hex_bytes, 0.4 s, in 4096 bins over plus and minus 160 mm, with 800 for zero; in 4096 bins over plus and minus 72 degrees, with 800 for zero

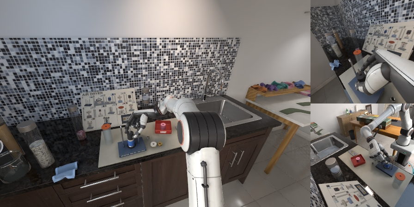R -143 502 590, -48 70 -54, -75 0 66, 27, tips 22 33 177, 22 101 178, 9 61 102, -14 58 90, -31 56 80. Camera 618, 0 46 89, 100 0 0

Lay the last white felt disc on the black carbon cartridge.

87A800788800800800CC28008008008008008008047F880E8017FF81B806800825
